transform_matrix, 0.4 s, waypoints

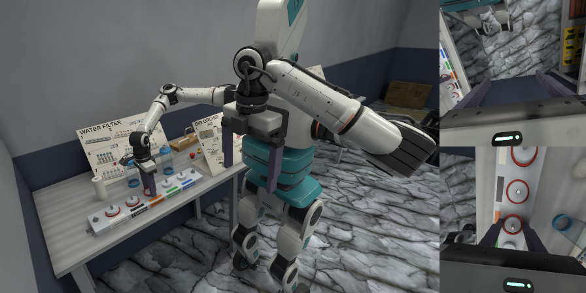R 461 -362 849, 0 0 -100, 0 -100 0, 58. L 406 170 1186, 0 0 -100, 0 100 0, 128. Base. Camera 759 475 1516, -57 -66 -48, -75 66 -2
right matrix: 1.000 0.003 -0.002 0.461 0.003 -1.000 -0.002 -0.362 -0.002 0.002 -1.000 0.849; gripper: 0.058
left matrix: -1.000 0.000 0.000 0.406 0.000 1.000 0.000 0.170 0.000 0.000 -1.000 1.186; gripper: 0.128
base: 0.000 0.000 0.000

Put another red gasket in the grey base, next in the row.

right matrix: 1.000 0.003 -0.003 0.460 0.003 -1.000 0.000 -0.361 -0.003 0.000 -1.000 0.845; gripper: 0.055
left matrix: -1.000 0.000 0.000 0.406 0.000 1.000 -0.001 0.170 0.000 -0.001 -1.000 1.186
